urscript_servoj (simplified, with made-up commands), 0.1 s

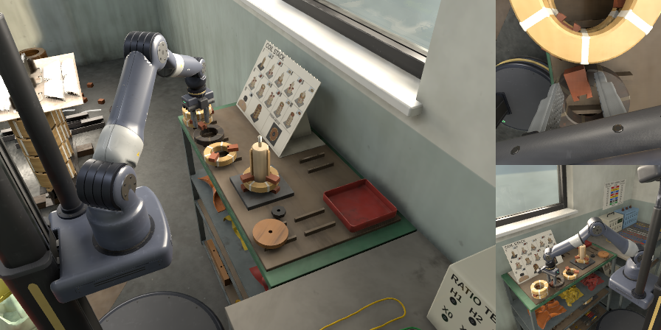R joints -52 60 56 0 64 -52, 421 465 76, 0 0 -100, 97 24 0, 40. Torso joints 531. Base. Camera 119 -799 881, 28 73 -62, 92 -39 -4
servoj([-0.9108, 1.0418, 0.9860, 0.0005, 1.1145, -0.9032])
rq_move(162)
set_torso([0.531])
set_base([0.000, 0.000, 0.0000])

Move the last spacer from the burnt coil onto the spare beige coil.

servoj([-0.9106, 1.0610, 0.9882, -0.0011, 1.0948, -0.8985])
set_base([0.000, 0.000, -0.0001])
